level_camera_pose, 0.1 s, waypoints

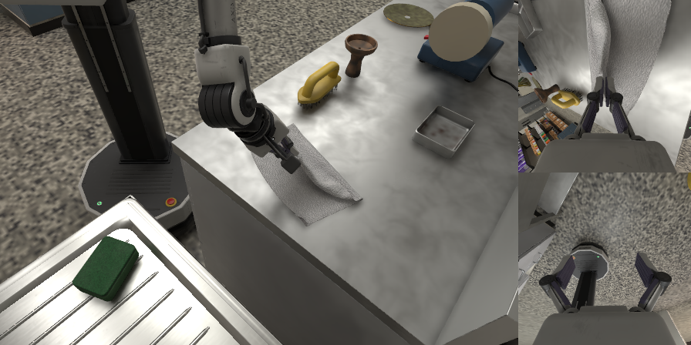R -723 467 281, 0 100 0, -100 0 -4, 96. L 77 492 454, 52 80 31, -69 60 -40, 2. Camera 566, 3 78 63, 100 -3 0
R319617320500600500400500496096 L519623363552580531431560460002

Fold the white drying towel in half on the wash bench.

L513635360560572535438570464000
